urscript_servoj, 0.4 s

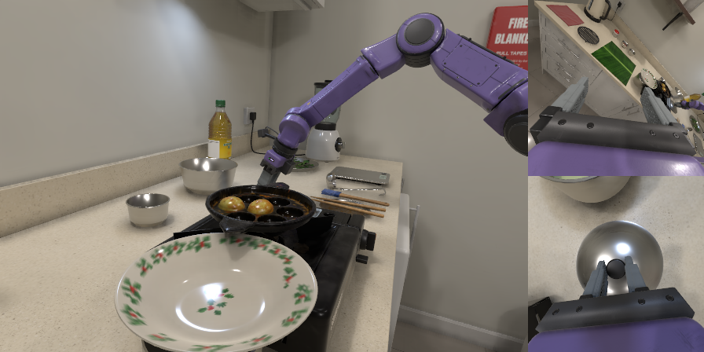R joints 152 46 -33 85 137 27 19, 440 -701 46, 27 -33 -91, -78 -63 0, 33. L joints 136 111 84 116 94 82 -17, 435 424 362, 77 -50 -41, -32 -85 42, 94. Torso joints 779. Camera 763 110 319, -35 -90 -26, -93 35 5
servoj([2.6575, 0.7979, -0.5798, 1.4814, 2.3935, 0.4758, 0.3255]) # right
rq_move(166) # right
servoj([2.3792, 1.9337, 1.4679, 2.0215, 1.6464, 1.4288, -0.2950]) # left
rq_move(0) # left
set_torso([0.779])

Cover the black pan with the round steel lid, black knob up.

servoj([2.7329, 0.7509, -0.6066, 1.5133, 2.3864, 0.5295, 0.3101]) # right
rq_move(255) # right
servoj([2.3793, 1.9366, 1.4679, 2.0202, 1.6476, 1.4304, -0.2992]) # left
